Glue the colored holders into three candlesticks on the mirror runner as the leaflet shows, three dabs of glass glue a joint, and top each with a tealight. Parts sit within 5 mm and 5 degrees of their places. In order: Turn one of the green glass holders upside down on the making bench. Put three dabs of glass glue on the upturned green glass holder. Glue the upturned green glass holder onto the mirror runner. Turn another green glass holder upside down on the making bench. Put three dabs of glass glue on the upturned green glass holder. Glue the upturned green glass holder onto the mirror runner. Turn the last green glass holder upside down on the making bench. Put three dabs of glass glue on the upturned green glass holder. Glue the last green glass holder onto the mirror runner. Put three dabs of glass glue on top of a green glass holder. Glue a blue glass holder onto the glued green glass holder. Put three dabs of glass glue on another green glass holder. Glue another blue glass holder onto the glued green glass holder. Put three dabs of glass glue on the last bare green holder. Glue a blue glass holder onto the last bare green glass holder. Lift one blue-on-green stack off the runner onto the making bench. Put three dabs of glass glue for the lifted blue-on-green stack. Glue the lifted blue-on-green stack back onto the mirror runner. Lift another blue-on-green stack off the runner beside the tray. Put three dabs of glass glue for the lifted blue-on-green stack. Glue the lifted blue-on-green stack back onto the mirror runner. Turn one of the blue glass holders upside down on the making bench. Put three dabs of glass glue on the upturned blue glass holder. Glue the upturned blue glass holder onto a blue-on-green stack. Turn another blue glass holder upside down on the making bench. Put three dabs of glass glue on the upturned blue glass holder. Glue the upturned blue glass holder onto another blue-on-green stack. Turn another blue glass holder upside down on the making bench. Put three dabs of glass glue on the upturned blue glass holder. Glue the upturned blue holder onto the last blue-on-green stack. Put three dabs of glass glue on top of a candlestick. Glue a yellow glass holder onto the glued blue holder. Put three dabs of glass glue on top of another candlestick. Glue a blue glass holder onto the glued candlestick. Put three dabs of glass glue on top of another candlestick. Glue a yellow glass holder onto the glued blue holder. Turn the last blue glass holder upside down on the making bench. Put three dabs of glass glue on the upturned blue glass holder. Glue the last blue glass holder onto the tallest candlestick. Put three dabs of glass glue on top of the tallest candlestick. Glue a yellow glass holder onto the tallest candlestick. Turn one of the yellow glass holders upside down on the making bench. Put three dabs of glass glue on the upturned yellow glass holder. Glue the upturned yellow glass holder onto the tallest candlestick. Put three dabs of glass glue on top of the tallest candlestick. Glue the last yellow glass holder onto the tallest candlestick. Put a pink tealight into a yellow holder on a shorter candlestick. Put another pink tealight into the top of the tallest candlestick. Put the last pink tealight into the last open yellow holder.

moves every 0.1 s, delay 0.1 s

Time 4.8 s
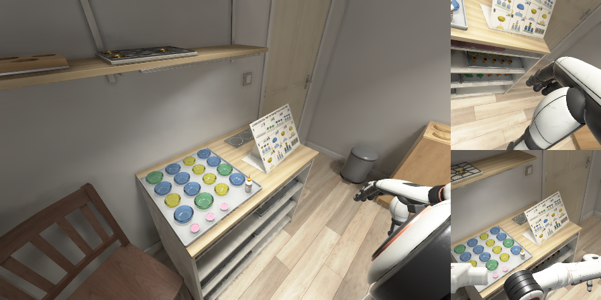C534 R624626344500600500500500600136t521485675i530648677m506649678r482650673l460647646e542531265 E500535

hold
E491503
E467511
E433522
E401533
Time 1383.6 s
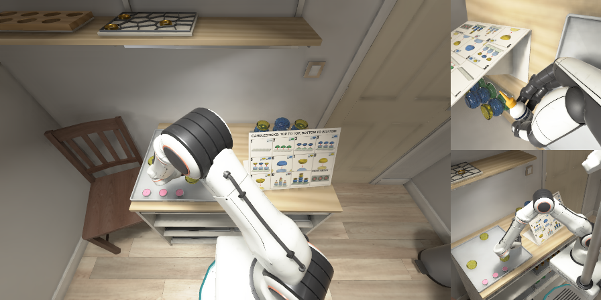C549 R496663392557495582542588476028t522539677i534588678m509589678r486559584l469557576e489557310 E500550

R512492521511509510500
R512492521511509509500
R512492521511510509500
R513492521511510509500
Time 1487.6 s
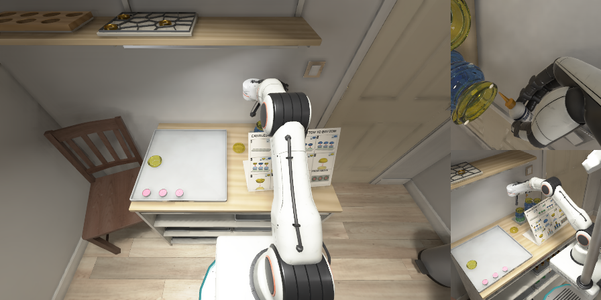C549 R590644462594533492498528596028t522538677i534586679m509589678r486561580l469559573e536567341 E500550

R510500503t501507499l501499502
R505500501m500499500r500500502
hold
Rr500499501l501500501
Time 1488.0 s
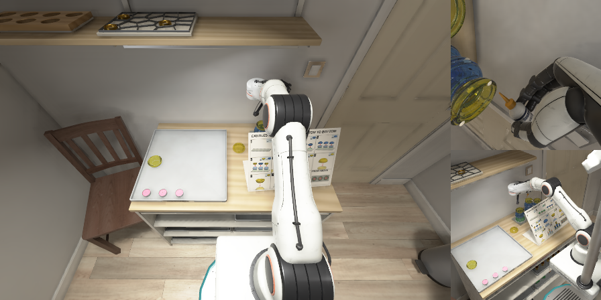C549 R593645463594533492498528596028t522538677i534586678m509589678r486560583l469558575e538569343 E500550

hold
Rt501509498m500498499r500499501
Rt501513497i499493498m500496498r500500499
Rt501515496i499492497m500495498r500501498l500500499
Ri499491497r500501497l500501498
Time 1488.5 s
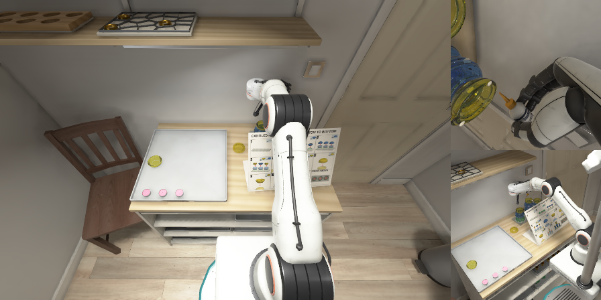C549 R593645463594533492498528596027t522539677i534586678m509588678r486559584l470558575e538569343 E500550

Rr499501497l500501498
Rr499501498l500501498
hold
hold
R499500499
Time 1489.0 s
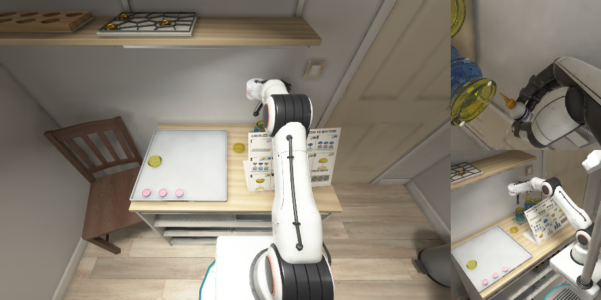C549 R593645463594533492498528596027t522539677i534586678m509588678r485561580l469559573e538569343 E500550

R498501499
R498501499
R498501499
hold
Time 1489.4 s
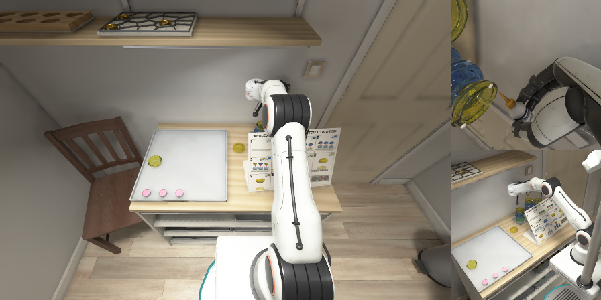C549 R593646464594533492498528596027t522539677i534586678m509588678r485561580l469559572e538569343 E500550

R499500499
hold
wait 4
R500500498
R499500497
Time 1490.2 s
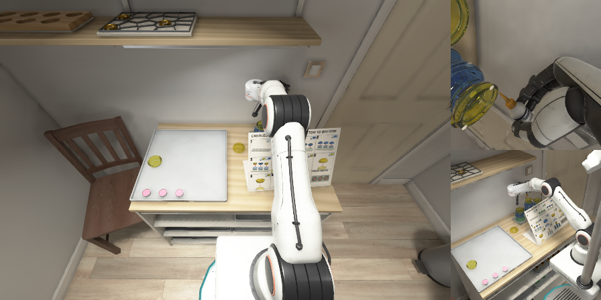C549 R592646464594533492498528596027t522539677i534586678m509588678r485561580l469559572e537570343 E500550

hold
hold
hold
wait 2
R500496498t502512498i498492498m499496499r500501499
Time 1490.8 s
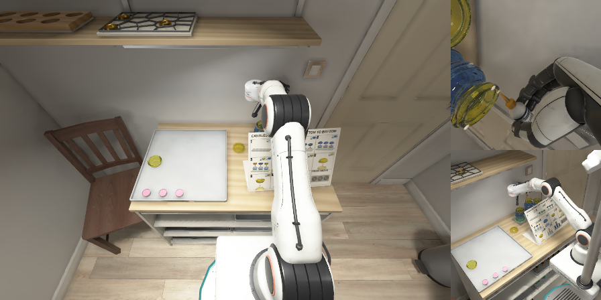C549 R592647463594533492498528596027t522539677i534586678m509588678r485561580l469559572e537569343 E500550

R500492498t502510498i498493498m499497499
R500486499t502509498
R500482499t502508498i499494498m500498499
R496481498498499499500r500500501l501500501
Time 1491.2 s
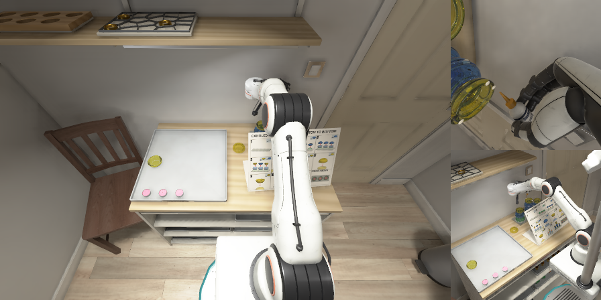C549 R592643463594533493498528596027t522539677i534586678m508588678r485561579l469559572e537568342 E500550

R490484496496498498500t501508499r500499501l501499501
R480492493492496496500r500499502l501499502
R472500491489494495500t500507499m500499500
R467506490488492494500i499495499r500500502
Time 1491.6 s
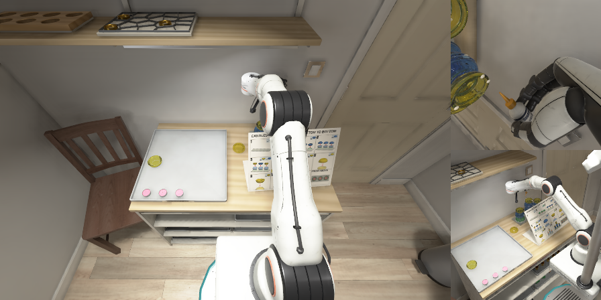C549 R585638461596528495494536593028t522538677i534586678m509588678r486560581l469559574e535565340 E500550

R466509488487492494500l501499501
R466510488486492493500r500499501l501499501
R466509488486492493500
R467509486486492493500l500500501
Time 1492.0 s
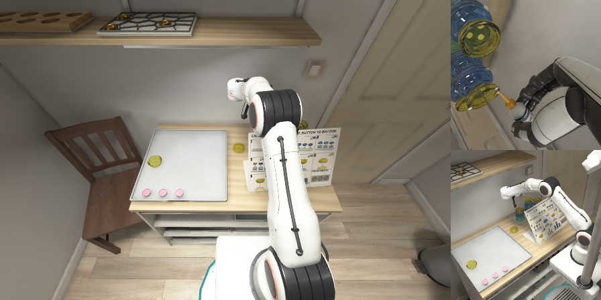C549 R570641457598518503487555583028t522538677i534586679m509589678r486559583l470558575e529564338 E500550

R467508485486492493500r500500501
R469507484487492494500
R470507483487492494500
R471507481487492493500
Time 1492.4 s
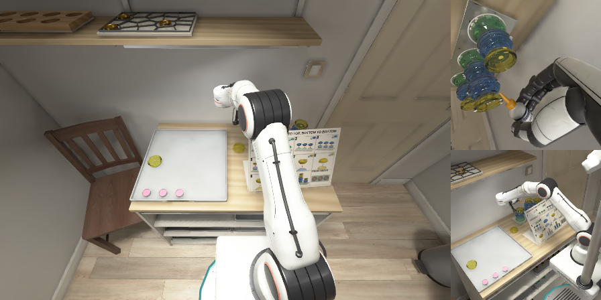C549 R556644452599509514484572567028t522538677i534586679m509589678r486559584l469558576e522563336 E500550

R470507481487492492500
R472506480487492492500
R473506479487492493500
R474505478487492493500
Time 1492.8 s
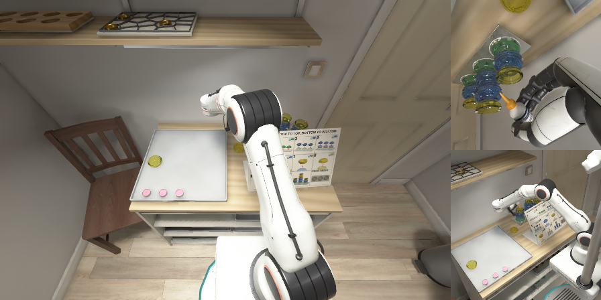C549 R543647444596501527486586549028t522538677i534586679m509589678r486559584l469558576e516561333 E500550

R474505478487493492500
R475506477488493492500
R476506476488492492500
R477506475488492491500
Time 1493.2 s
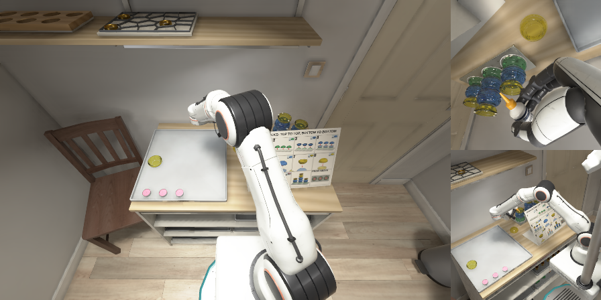C549 R530650436592496539492595530028t522538677i534586679m509589678r486559584l469558576e511560329 E500550

R478507475487493491500
R479508476487492491500
R480506476488492491500
R481506475488493491500
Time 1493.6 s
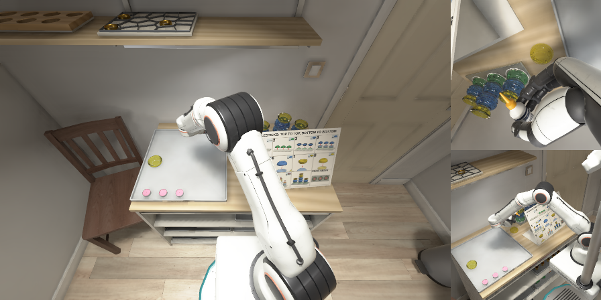C549 R520653426585492553502599510028t522538677i534586679m509589678r486559584l469558576e505559326 E500550

R481506474488492491500
R483507473488492491500
R485506473489492491500
R485505475489492491500
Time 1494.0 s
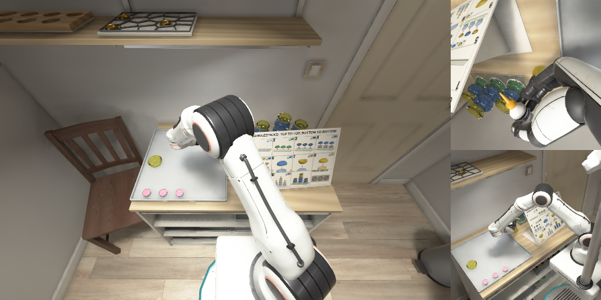C549 R511656416576492565516598493028t522538677i534586679m509589678r486559584l469558576e500558321 E500550

R485505475488492490500
R486506475489493490500
R487507474489493490500
R487506474489492490500
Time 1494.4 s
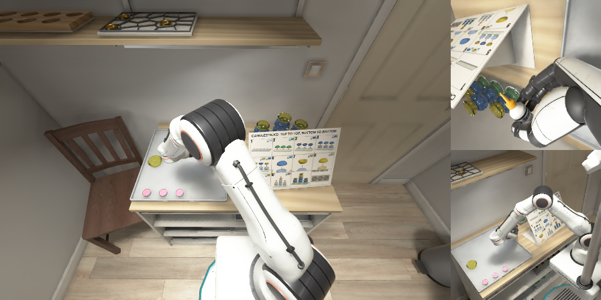C549 R503659405565494575532592479028t521538677i534586679m509589678r486559584l469558576e495557317 E500550

R488506474489492490500
R489505474489492490500
R490505474489492490500
R491505475489492490500
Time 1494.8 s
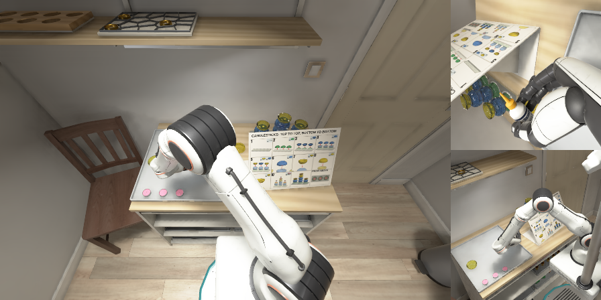C549 R497663395554499584550581470028t521538677i534586679m509589678r486559584l469558576e491557312 E500550

R492506476489492490500
R493506476489492490500
R494507476489492489500
R494507477490492489500
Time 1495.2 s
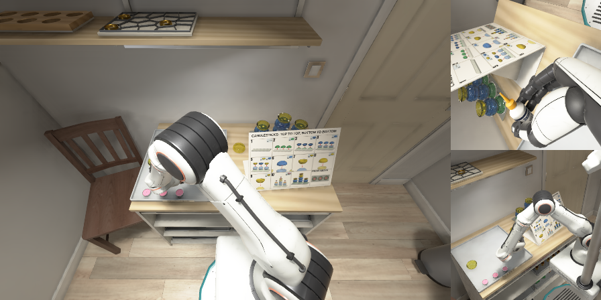C549 R493666384543506590566566464028t521538677i534586679m509589678r486559584l469558576e487557307 E500550

R495507478490492490500
R496507477489492490500
R496507477489492489500
R496507478490492489500
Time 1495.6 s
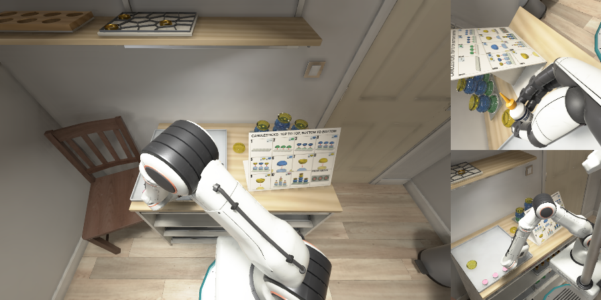C549 R489670375532516593580548464028t521538677i534586679m509589678r486559584l469558576e483557302 E500550

R496508479490492489500
R497508479490492489500
R497508479490492488500
R498508479490492488500
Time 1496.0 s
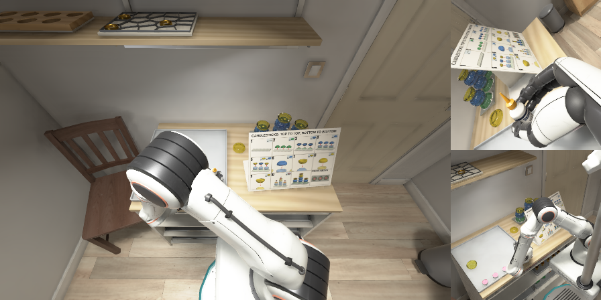C549 R487674365523526594591528470028t521538677i534586679m509589678r486559584l469558576e479559297 E500550

R499508480490492489500
R500508482491493490500
R500508485492494491500
R500511489494495493500
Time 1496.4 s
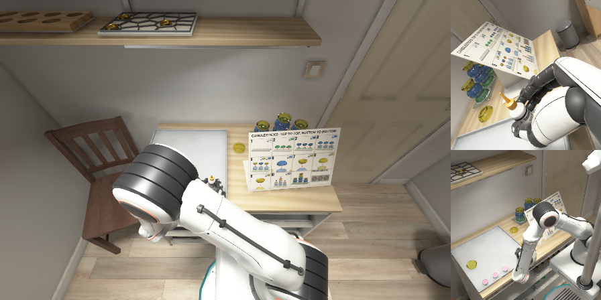C549 R486679357518536592597508478028t521538677i534586679m509589678r486559584l469558576e475560292 E500550

R501514493497497496500
R501516497499499498500
R500517500
R501515501
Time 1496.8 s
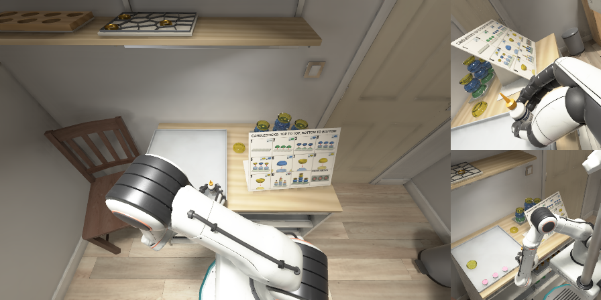C549 R486685354516538591598501482028t521538677i534586679m509589678r486559584l469558576e471565291 E500550

R502513501499500500500
R501508501
R500504500
hold
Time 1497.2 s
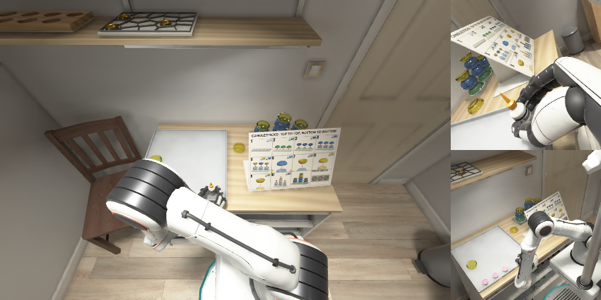C549 R486690355517539591598501482028t521538677i534586679m509589678r486559584l469558576e468570292 E500550

hold
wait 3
R502500501
hold
hold
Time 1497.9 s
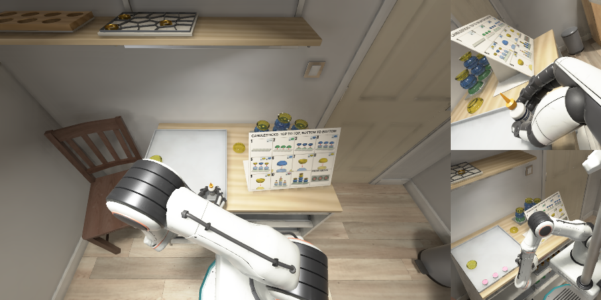C549 R486691355516539591598501482028t521538677i534586679m509589678r486559584l469558576e468570292 E500550

hold
R501500499
R501501499
R501502499
R501503500
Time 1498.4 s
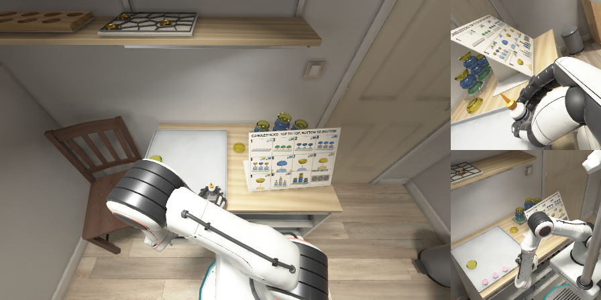C549 R486691355516539591598501482028t521538677i534586679m509589678r486559584l469558576e468570292 E500550

R501499500
hold
hold
hold
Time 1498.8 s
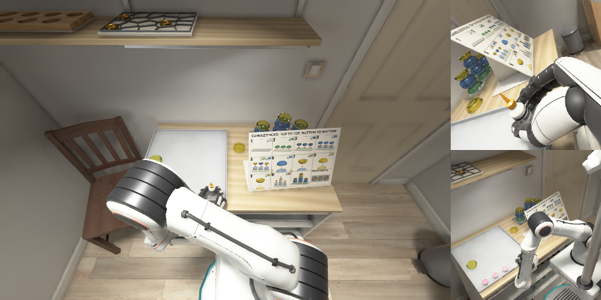C549 R486691355516539591598501482028t522538677i534586679m509589678r486559584l469558576e468571292 E500550

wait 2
Ri500496499m500498499
Rt501503499i500498499m500499499
Rt500499500i499500500m500501500
Ri500501500
Rt500499500i500502500m500502500
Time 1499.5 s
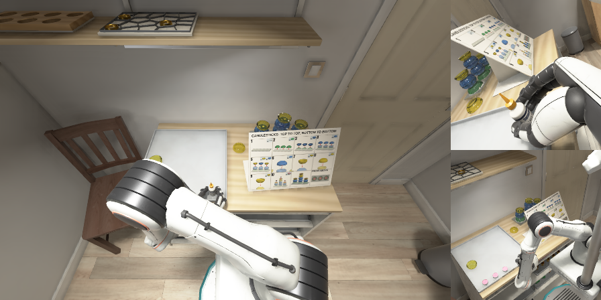C549 R486691355516539591598501482029t522537677i534587679m509589678r486559584l469558576e468571292 E500550

Rt500498500i500502500m500503500
Rt500497500i500503500m500504500
Rt500493500i500512500m500509500r500500503l500499502
Rt500489500i500516500m500513500r500497505l500500504
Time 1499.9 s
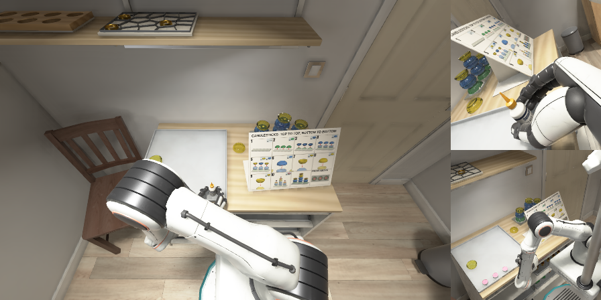C549 R486691355516539591598501482035t521535677i534589679m509593678r486559584l469558576e468571292 E500550

Rt500487500i500517500m500515500r500497505l500500504
Rt500493499i500510499r500498505l500500504
Rt500498499
Rr500500503l501500502
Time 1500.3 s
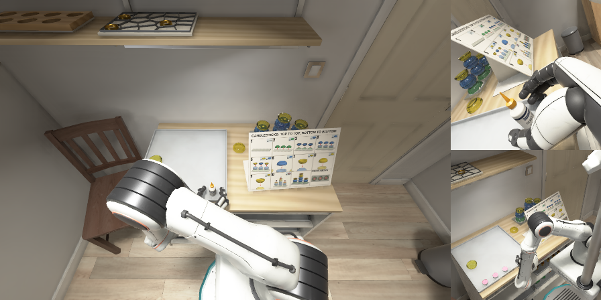C549 R486691355516539591598501482065t521522677i534608678m509609678r486556590l469557581e468571292 E500550

Rr500501502l501500502
Rl501499501
Rl500499501
Rl500499501
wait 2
R500498497t500497500i500504500m500503499
R499495493t500491500i500509500m500509499
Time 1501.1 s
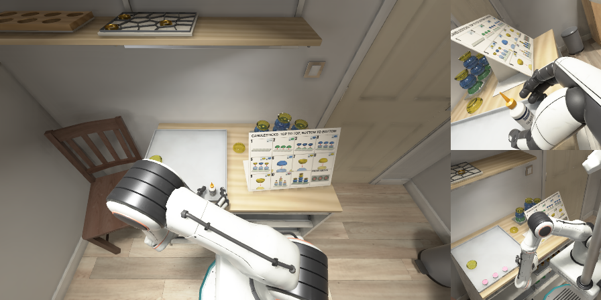C549 R486691355516539591598501482066t521523676i534610678m509610678r486557594l469556584e468571292 E500550

R499491487t500490500i500510500m500510500
R499488483500500501500
R498485480
R497484480501501502500
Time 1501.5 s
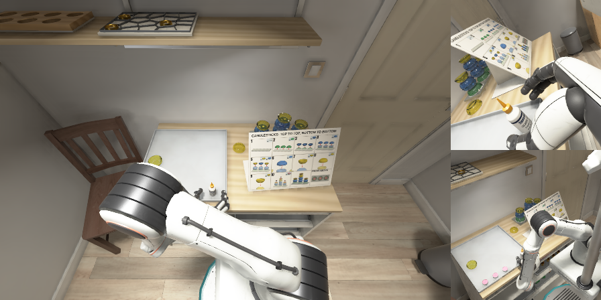C549 R485687349516539591598502482086t521513676i534620678m509620678r486557594l469556584e469567288 E500550

R496486484502504505500
R496489490502506508500
R495491495503508511500
R495493498504510513500
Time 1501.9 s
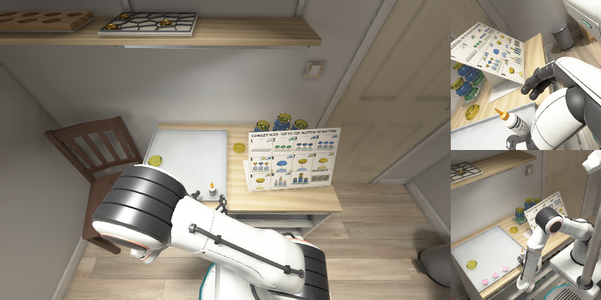C549 R483682342518538591597511476086t521513676i534620678m509621678r486557594l469556584e472561283 E500550

R495494499504510514500
R495495499504510514500
R495494499504510513500
R495494500504510513500
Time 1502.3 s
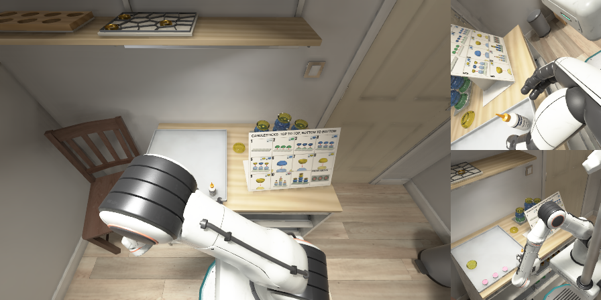C549 R481679342524536590587533463086t521513676i534620678m509621678r486557594l469556584e476556284 E500550

R495494500504511513500
R494495499504511513500
R494495499504510513500
R494494500505510513500
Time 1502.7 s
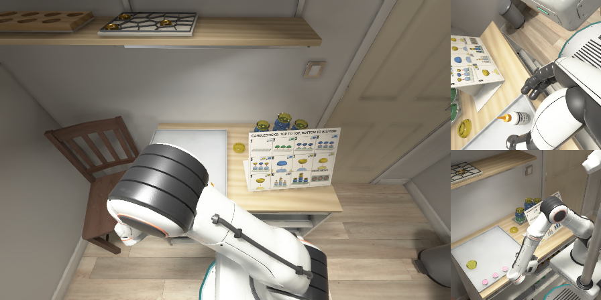C549 R478677341532536588572551453086t521513676i534620678m509621678r486557594l469556584e481552285 E500550

R493494501505511513500
R493494502504511513500
R493494503504511512500
R493494504505511512500
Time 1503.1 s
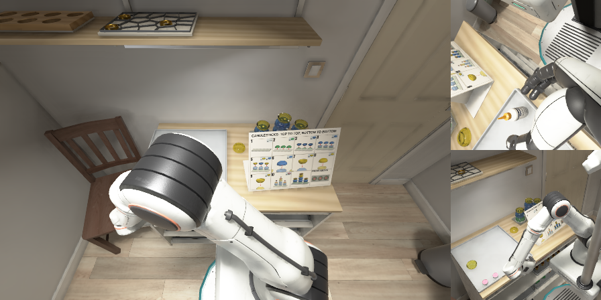C549 R475675341539536584552567447086t521513676i534620678m509621678r486557594l469556584e485548286 E500550

R493494504505512512500
R493494504505512512500
R492494505505512512500
R493494506505511511500
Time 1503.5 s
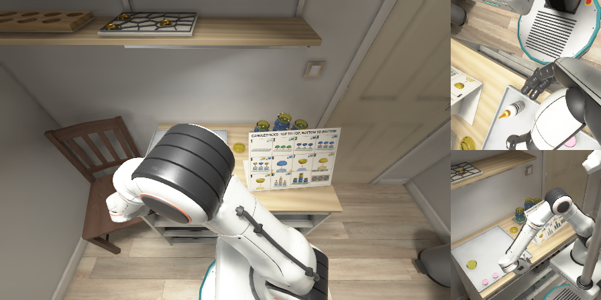C549 R472672343548537579529579446086t521513676i534620678m509621678r486557594l469556584e489546287 E500550

R493493507505511511500
R493493507505512511500
R493493508505513511500
R493494510506512511500
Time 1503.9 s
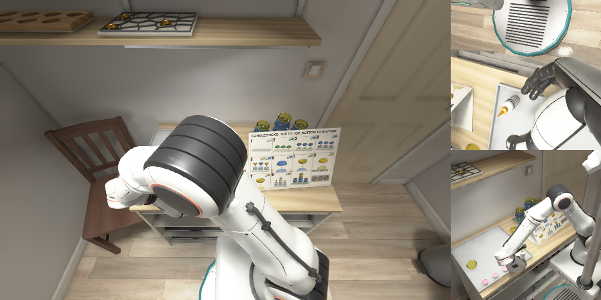C549 R469670346556540572505586449086t521513676i534620678m509621678r486557594l469556584e493543289 E500550

R495494511506512510500
R496494512506513510500
R496495513506513510500
R497495514506513509500
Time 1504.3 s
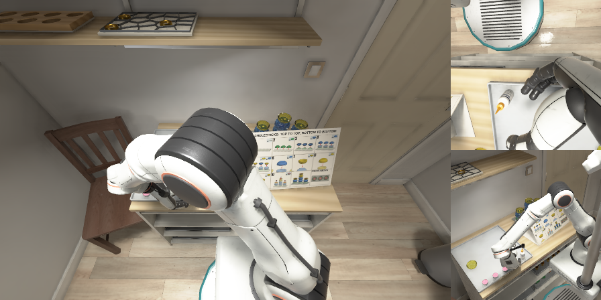C549 R466667351564543564482589459086t521513676i534620678m509621678r486557594l469556584e496542290 E500550

R497494516507513509500
R497494517507513509500
R498496518507513509500
R499497518507513508500
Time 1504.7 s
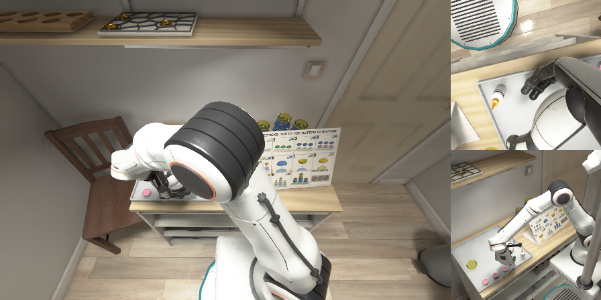C549 R465666357570546555463589473086t521513676i534620678m509621678r486557594l469556584e498542293 E500550

R500496520507513508500
R501496521507512508500
R502497518506511507500
R502497515505510505500
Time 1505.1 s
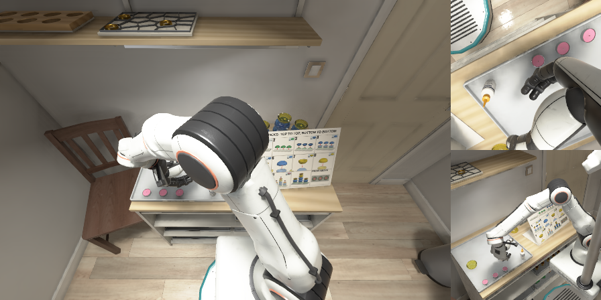C549 R465665366575549544449586491086t521513676i534620678m509621678r486557594l469556584e500542296 E500550

R502498510504507504500
R501499505502503502500
R501499501501501501500
hold
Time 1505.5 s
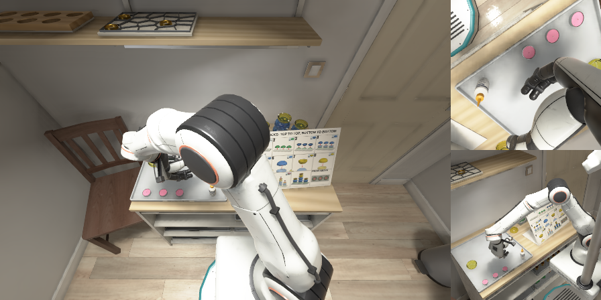C549 R466664369577551539445583500086t521513676i534620678m509621678r486557594l469556584e500542298 E500550

hold
R502499502501501501500
R504499506502504502500
R506499512504507503500
